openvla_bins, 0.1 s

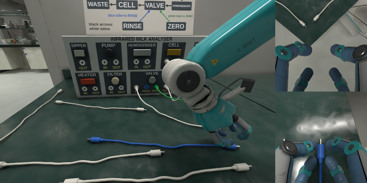R 239 110 292, 70 66 27, -54 74 -39, 22, tips 0 -17 124, 18 0 123, 0 18 123, -18 0 123. L -319 -111 99, 0 90 44, 100 -3 7, 40, tips 0 27 123, 27 0 123, 0 -27 123, -27 0 123. Base. Head -5 26. Camera 278, 0 -90 -44

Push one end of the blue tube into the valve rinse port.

128 129 129 128 128 128 44 128 128 128 128 128 128 128 128 128 128 128 128 128 128 128 128 128 128 82 128 128 128 128 128 128 128 128 128 128 128 128 128 128 128 128 128
